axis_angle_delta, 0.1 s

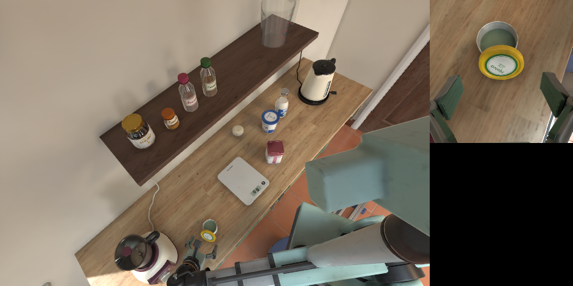R -131 525 65, 71 6 -70, 8 -100 0, 96. Base. Camera -171 347 1060, 43 30 -85, 42 -90 -10

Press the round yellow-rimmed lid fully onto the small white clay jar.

position: 0.0 0.0 0.0; rotation: -0.29 -0.96 -0.03 0.3
base: 0.0 0.0 0.0
